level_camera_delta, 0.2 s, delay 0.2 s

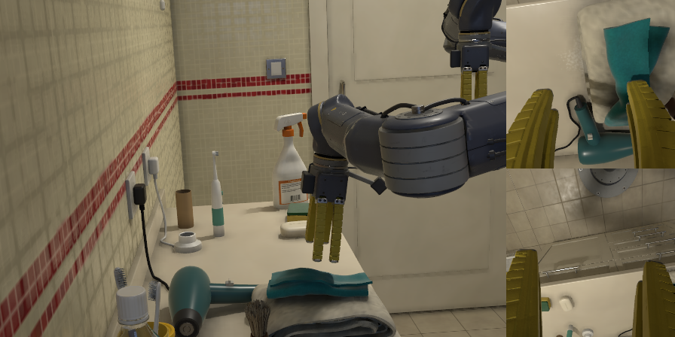R 460 228 1400, 0 100 0, -25 0 -97, 110. L 103 421 1152, -14 99 -1, 4 0 -100, 84. Camera 533, -1 22 98, 100 5 0

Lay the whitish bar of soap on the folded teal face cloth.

R500500499500500500501 L497503606501496496494
